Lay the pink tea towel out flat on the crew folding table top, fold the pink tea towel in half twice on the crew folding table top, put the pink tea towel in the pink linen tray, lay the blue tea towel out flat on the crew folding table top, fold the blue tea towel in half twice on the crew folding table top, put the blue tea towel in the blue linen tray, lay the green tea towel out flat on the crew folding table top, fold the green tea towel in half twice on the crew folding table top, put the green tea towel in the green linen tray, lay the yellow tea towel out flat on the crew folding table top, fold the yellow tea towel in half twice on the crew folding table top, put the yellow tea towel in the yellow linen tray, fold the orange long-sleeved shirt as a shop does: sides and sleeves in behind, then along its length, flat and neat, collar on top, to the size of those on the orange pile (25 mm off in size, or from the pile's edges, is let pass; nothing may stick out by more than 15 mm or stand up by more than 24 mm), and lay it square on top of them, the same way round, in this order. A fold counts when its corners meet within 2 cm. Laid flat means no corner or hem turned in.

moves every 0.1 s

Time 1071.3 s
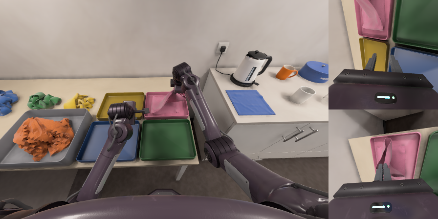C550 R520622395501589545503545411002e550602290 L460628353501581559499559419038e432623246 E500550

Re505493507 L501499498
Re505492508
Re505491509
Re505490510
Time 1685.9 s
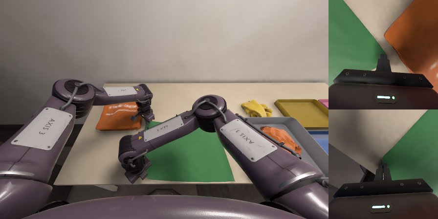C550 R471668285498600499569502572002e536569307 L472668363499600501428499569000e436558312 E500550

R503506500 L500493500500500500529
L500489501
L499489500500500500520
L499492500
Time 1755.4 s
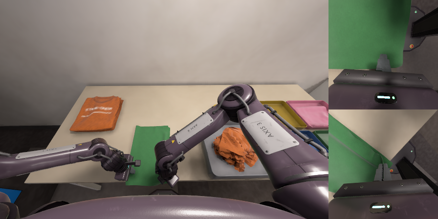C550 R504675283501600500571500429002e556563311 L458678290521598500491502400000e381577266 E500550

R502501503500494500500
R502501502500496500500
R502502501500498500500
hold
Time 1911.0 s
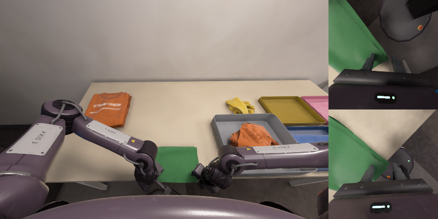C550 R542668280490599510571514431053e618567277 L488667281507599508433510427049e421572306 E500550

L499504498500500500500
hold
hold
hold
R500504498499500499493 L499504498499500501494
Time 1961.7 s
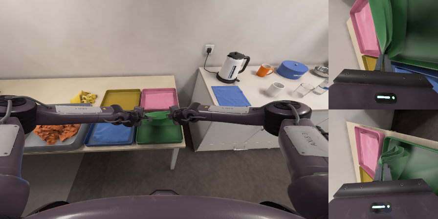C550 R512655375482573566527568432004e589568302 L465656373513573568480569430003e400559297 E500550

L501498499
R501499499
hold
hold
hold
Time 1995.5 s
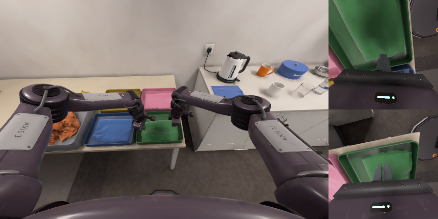C550 R517670360497600505495504400006e566570308 L467670353507600505468507405000e419559306 E500550

R496507508502497500500 L503507515501487501500
R498510505 L501510510501492501500
R500513501 L500512505501496500500
R501514500 L500512502
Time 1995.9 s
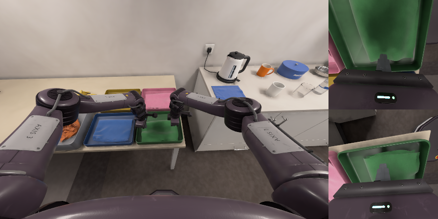C550 R516675363497600506498506400000e561572308 L467675360505600507485508401000e424563307 E500550

R501512500 L501511501
R501511499 L501510501
R501509499 L500509500
R500507498 L500507499
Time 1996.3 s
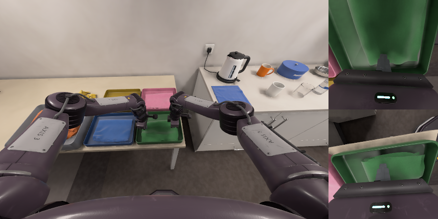C550 R516681364497600507498507400000e558575307 L468680361505600507485508401000e426567307 E500550

R500505498 L500506498
R501503498 L501505498
R501502498 L501503499
hold
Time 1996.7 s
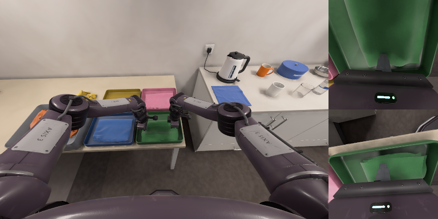C550 R516682365497600507498507400000e557576307 L468682361505600508485508401000e428568307 E500550

hold
L500500500
R501502499 L500500501
R500502501 L500500503
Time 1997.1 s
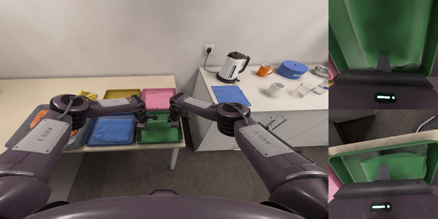C550 R516682365497600507498507400000e556576307 L468682361505600507485508401000e428568308 E500550

R500501503 L500500504
R501501504 L499501506
R501501504 L499501507
R501501504 L500500506
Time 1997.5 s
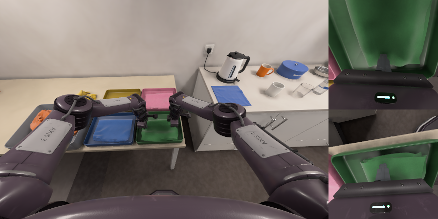C550 R515682367497600506498506400000e553577307 L467682364505600507485508401000e430569308 E500550

R501501504 L501500506
R501501504 L500500506
R501501504 L500499506
R501501503 L500499506
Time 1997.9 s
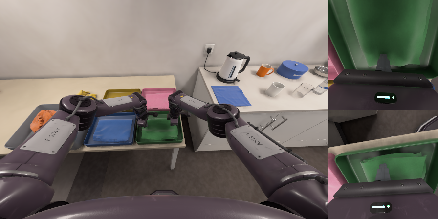C550 R515682369497600506498506400000e548577306 L467682367505600507485508401000e433570308 E500550

R501501502 L500500505
R501501500 L500499503
R501500499 L500499501
hold
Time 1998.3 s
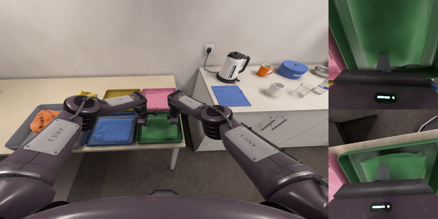C550 R515682371497600506498506400000e543578305 L467682369505600507485508401000e435570308 E500550

L500500499
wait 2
L500499499
R501499496 L500498499
R501497496 L500496499
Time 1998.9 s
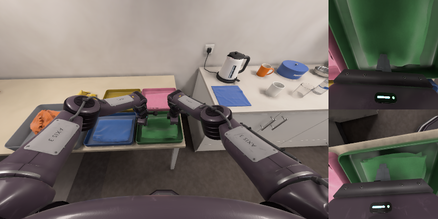C550 R515682371497600507498506400000e543577305 L467682369505600507485508401000e435570308 E500550

R502494496500500500514 L500493498
R502492494500500500507 L500491495
R502490492500501500515 L499490493500500500514e497492502
R503489489499502500500 L498488489500500500509
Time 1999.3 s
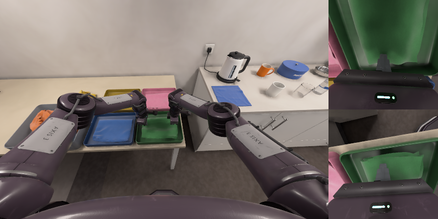C550 R515680370497600506498506400000e550575306 L467679368505600507485508401000e432567308 E500550

R504488486499502500526 L498487486500500500513
R505489485498502500500 L498487485
R506489485498502501524 L498487485500500500510
R505489486498502501500 L498486485
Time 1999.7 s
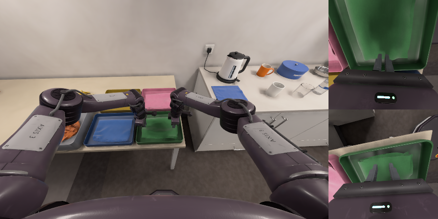C550 R517675364497600504494504400036e560573308 L466674362505600508485508401015e424562307 E500550

R505489486498503500511 L498487485500500500509
R504489486498503500500e510493501 L498487485
R505489486498502500511 L497487485499500500505
R504489487498502500500 L498487485
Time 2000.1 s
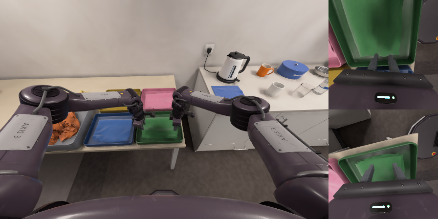C550 R519671359497600502491501400059e567570308 L465668356505600507485508401029e417558306 E500550

R503490488498502500500 L499488487
R503493491499502500500 L499492490
R503496494 L499495493
hold
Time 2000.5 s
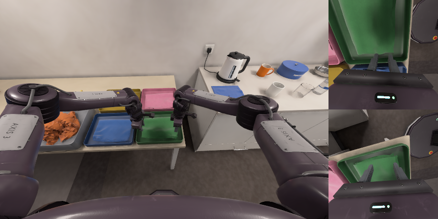C550 R520668356497600500488500401058e571569308 L464665352506600507485508401029e413556305 E500550

R500499498500500500505 L500499499500500500504
hold
hold
hold
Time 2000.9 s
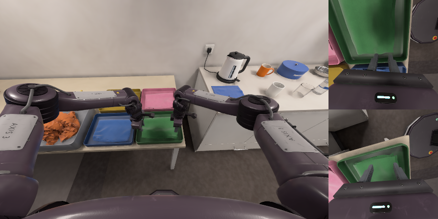C550 R520668355497600500488500401059e571569308 L464665352506600507485508401029e413556304 E500550

R501499499500500500504 L501499498501500500503
R501499499500500500497 L501499499501500500497
L500499499
hold
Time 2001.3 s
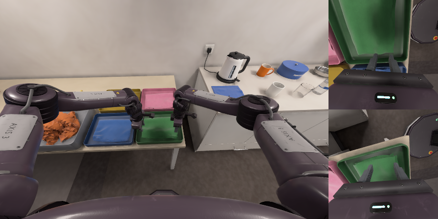C550 R520668356497600500488500401061e571569308 L465665352506600508485508401033e413556304 E500550

hold
R497499497500499500496 L501500498499500500496
R493500494500498500476 L501502496499500500486
R485502490500497500500 L502505494
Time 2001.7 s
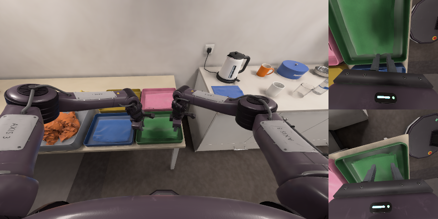C550 R519668355497600500489500401043e570569308 L465665351506600507485507401019e413556304 E500550

R478504486500495500474 L503508493499500501490
R474505483500494500500 L504510492
R474507483500494500478 L504510491499500500493
R476507486501495500500 L503510492
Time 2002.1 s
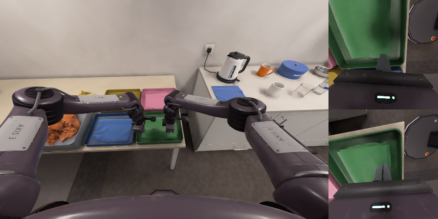C550 R507671348497600500498500400000e565571308 L466670348505600505485506401000e415559305 E500550

R480507489501496500500 L503511493499500500500e508505503
R487510492 L502513495
R494513495500499501500 L501513498
R498513497 L501513498
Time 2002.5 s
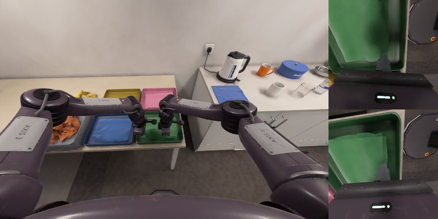C550 R501675345497600500502500400000e560574307 L467675347505600504485505401000e417561305 E500550

R499512498 L501511499500500500500
R499510498500500500500 L501510499
R500509498 L500509499
R501507499 L500507499
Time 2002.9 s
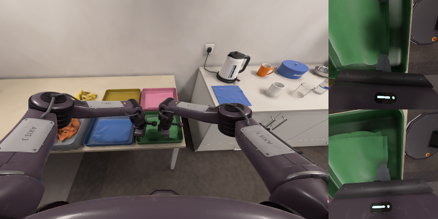C550 R501680345497600500502500400000e557577307 L467680347505600504485505401000e419564305 E500550

R501506499 L500506499
R500504499 L501504499
R501502498
R501501498 L500500499
